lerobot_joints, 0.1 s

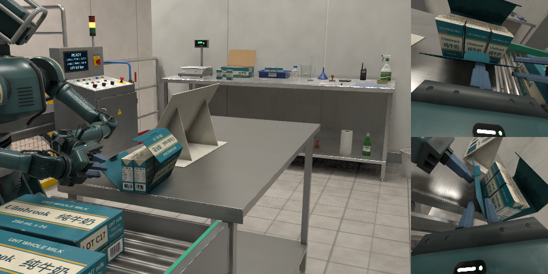R joints 32 78 -58 110 -21 28 -146, 444 -222 64, 45 84 -31, 70 -11 71, 25. L joints 53 3 -95 104 -21 -88 -94, 443 -125 57, 93 -24 -28, -25 -97 0, 0. Torso joints 423. Base. Camera 945 -1456 471, -13 96 -23, 99 14 0
{"right_j1.pos": 32.4, "right_j2.pos": 78.1, "right_j3.pos": -58.2, "right_j4.pos": 110.0, "right_j5.pos": -21.0, "right_j6.pos": 27.9, "right_j7.pos": -146.0, "right_grip.pos": 23, "left_j1.pos": 52.8, "left_j2.pos": 2.5, "left_j3.pos": -94.7, "left_j4.pos": 104.2, "left_j5.pos": -21.4, "left_j6.pos": -88.5, "left_j7.pos": -94.0, "left_grip.pos": 0, "t1.pos": 422.9, "forward.pos": 0.0, "left.pos": 0.0, "turn_left.pos": 0.0}

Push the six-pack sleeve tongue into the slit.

{"right_j1.pos": 31.1, "right_j2.pos": 81.4, "right_j3.pos": -56.8, "right_j4.pos": 110.2, "right_j5.pos": -18.2, "right_j6.pos": 30.6, "right_j7.pos": -146.7, "right_grip.pos": 26, "left_j1.pos": 52.8, "left_j2.pos": 2.5, "left_j3.pos": -94.7, "left_j4.pos": 104.2, "left_j5.pos": -21.4, "left_j6.pos": -88.5, "left_j7.pos": -94.0, "left_grip.pos": 1, "t1.pos": 422.9, "forward.pos": 0.0, "left.pos": 0.0, "turn_left.pos": 0.0}
